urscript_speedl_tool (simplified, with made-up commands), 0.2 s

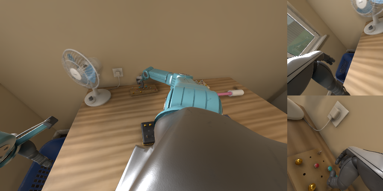R -33 528 722, -3 100 5, -52 -6 85, 13, tips 17 27 106, 17 67 108, 6 43 74. L -335 337 100, 0 100 0, 93 0 -38, 96, tips 15 12 123, 21 -106 124, 4 -106 125. Base. Head -68 42. Camera 563, 0 67 75, 100 0 0

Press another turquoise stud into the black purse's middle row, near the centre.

right: speedl(in_tool([0.018, 0.002, 0.063, 0.00, 0.00, 0.00]), a=5)
right: rq_move(219)
right: set_thumb([0.000, 0.000, 0.000])
right: set_index([0.000, 0.000, 0.000])
right: set_middle([0.000, 0.000, 0.000])
left: speedl(in_tool([0.000, 0.000, 0.000, 0.00, 0.00, 0.00]), a=5)
left: rq_move(0)
left: set_thumb([0.000, 0.000, 0.000])
left: set_index([0.000, 0.000, 0.000])
left: set_middle([0.000, 0.000, 0.000])
set_base([0.000, 0.000, 0.00])
set_head([0.00, 0.00])
